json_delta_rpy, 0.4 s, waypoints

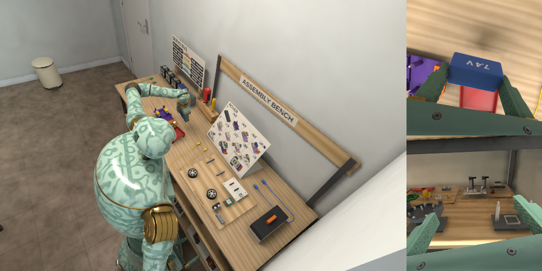R 207 -217 734, 96 26 -7, 27 -94 19, 110. L 369 539 989, 11 15 -98, 24 -96 -12, 69. Base. Camera 40 -531 2033, 28 61 -74, 94 -32 9

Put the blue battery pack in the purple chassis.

{"right": {"position": {"x": 0.0, "y": 0.1, "z": 0.0}}, "left": {"position": {"x": -67.0, "y": 131.1, "z": -11.7}, "rotation": {"roll": -7.9, "pitch": 14.5, "yaw": 1.1}, "grip": 0.52}}
